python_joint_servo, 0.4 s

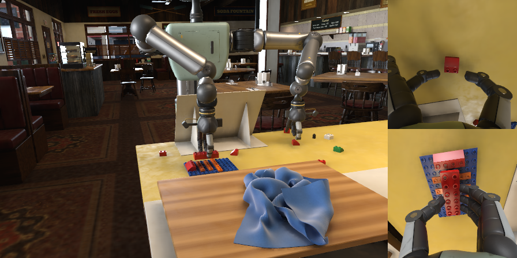R joints 100 6 -128 88 -54 13 -10, 520 -32 68, -3 0 -100, -100 -3 3, 26, tips 0 -23 144, 23 21 146, 0 21 146, -23 21 146. L joints 92 86 -123 122 -63 -16 -71, 320 426 36, 0 0 -100, 97 -23 0, 44, tips 0 32 129, 23 -103 129, 0 -30 131, -23 -100 132. Torso joints 737. Base. Camera 1564 -204 450, -96 11 -26, 12 99 -3
right.servo_j([1.752, 0.106, -2.229, 1.539, -0.937, 0.229, -0.167])
right.gripper.move(0.026)
right.move_thumb(0.000, -0.023, 0.144)
right.move_index(0.023, 0.021, 0.146)
right.move_middle(0.000, 0.021, 0.146)
right.move_ring(-0.023, 0.021, 0.146)
left.servo_j([1.611, 1.509, -2.154, 2.136, -1.091, -0.279, -1.241])
left.gripper.move(0.044)
left.move_thumb(0.000, 0.032, 0.129)
left.move_index(0.023, -0.103, 0.129)
left.move_middle(0.000, -0.030, 0.131)
left.move_ring(-0.023, -0.100, 0.132)
torso.move(0.737)
base.move(0.000, 0.000, 0.000)

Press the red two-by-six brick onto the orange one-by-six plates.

right.servo_j([1.718, 0.110, -2.218, 1.539, -0.943, 0.195, -0.230])
right.gripper.move(0.011)
right.move_thumb(0.000, 0.001, 0.134)
right.move_index(0.023, 0.007, 0.141)
right.move_middle(0.000, 0.007, 0.141)
right.move_ring(-0.023, 0.007, 0.141)
left.servo_j([1.608, 1.507, -2.156, 2.134, -1.086, -0.281, -1.243])
left.move_thumb(0.000, 0.032, 0.130)
left.move_middle(0.000, -0.031, 0.131)
left.move_ring(-0.023, -0.104, 0.128)
torso.move(0.738)
